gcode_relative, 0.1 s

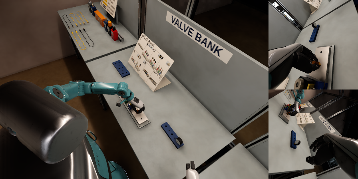R 481 -260 172, 50 18 -85, 45 78 44, 30, tips 15 24 125, 24 69 125, 6 69 125. L 458 209 59, 0 1 -100, -72 70 1, 7, tips 16 -36 124, 24 -57 125, 6 -59 125. Base. Camera 182 -229 977, 30 53 -79, 87 -49 0

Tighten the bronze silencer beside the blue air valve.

T1 G91 G1 X0.0 Y0.0 Z0.0 A0.0 B0.0 C0.0 S30.0
T2 G91 G1 X0.7 Y0.0 Z0.1 A-0.2 B0.3 C-11.0 S0.0
